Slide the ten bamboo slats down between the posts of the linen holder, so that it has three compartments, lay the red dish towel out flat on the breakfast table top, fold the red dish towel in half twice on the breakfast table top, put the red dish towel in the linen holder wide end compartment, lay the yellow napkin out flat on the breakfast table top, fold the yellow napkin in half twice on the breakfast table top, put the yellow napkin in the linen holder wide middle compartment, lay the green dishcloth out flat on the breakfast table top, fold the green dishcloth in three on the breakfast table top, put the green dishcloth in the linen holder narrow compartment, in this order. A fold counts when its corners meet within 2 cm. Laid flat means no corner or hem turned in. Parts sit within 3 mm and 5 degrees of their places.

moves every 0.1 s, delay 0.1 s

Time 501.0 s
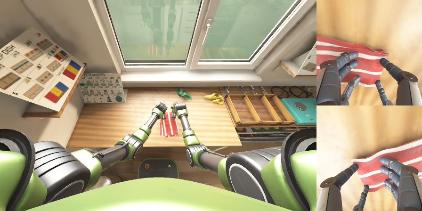C558 R533725367485599494490493401049t500466645i512532646m488532646e551652268 L511725365515599494494507600049t500533645i512467646m488467646e462646278 E500558

Lt500501501
Ri500501500
Lt500502500
R500502498t500504500i500496500m500496500 Lt500496500i500504500m500504500
R500502497t500505500i500495500 L500503496t500495500i500505500m500505500
R499502495t500505500i500495500m500496501 L500503494
R499503493t500505500i500494500m500496501 L499504493t500495500i500505500m500505500
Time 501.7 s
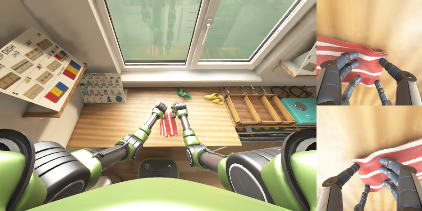C558 R533725367485599495490493401043t500470646i512530647m488529646e551652268 L511725364515599494494507600044t500530645i512468646m488471646e462647278 E500558

R499503493t500505500i500494500m500495500 L499504492t500495500i500505500m500505500
R499503493t500505500i500494500m500494500 L499504492t500495500i500504500m500505500
R499502493t500505500i500494500m500494500 L499505491t500495500i500504500m500505500
R499502493t500505500i500494500m500494500 L499505491t500495500i500504501m500505500
